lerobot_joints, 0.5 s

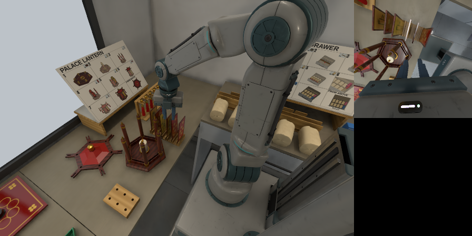R joints 65 -2 47 129 2 53 48, 375 -96 1036, 0 1 -100, -92 -39 0, 25. Torso joints 513. Base. Camera 101 339 1525, 34 -63 -70, -87 -49 1
{"j1.pos": 64.9, "j2.pos": -1.6, "j3.pos": 47.0, "j4.pos": 128.8, "j5.pos": 1.9, "j6.pos": 52.5, "j7.pos": 48.1, "grip.pos": 23, "t1.pos": 512.9, "forward.pos": 0.0, "left.pos": 0.0, "turn_left.pos": 0.0}

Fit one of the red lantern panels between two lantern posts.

{"j1.pos": 69.1, "j2.pos": 1.2, "j3.pos": 41.3, "j4.pos": 130.1, "j5.pos": -0.8, "j6.pos": 49.4, "j7.pos": 60.1, "grip.pos": 23, "t1.pos": 512.9, "forward.pos": 0.1, "left.pos": 0.0, "turn_left.pos": 0.0}
